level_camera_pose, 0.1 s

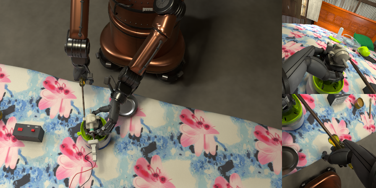R -189 1145 640, 55 83 8, -82 56 -10, 0, tips 26 44 97, 17 33 55, 5 33 55, -8 28 50. L -163 1135 452, -87 34 -36, -38 1 93, 56, tips 14 -4 105, 18 -73 106, 3 -73 106, -10 -76 102. Camera 1273, 1 89 45, 100 -1 0
R453786410555583508418556490000t500500500i500500500m500500500r500500500 L459784363413534464462501593056t500500500i500500500m500500500r500500500

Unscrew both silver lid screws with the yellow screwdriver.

R451787410544589508411545489000t500501500i500502494m500502494r500504498 L459784363413534465463500593041t498468495i499522497m500512498r500505500
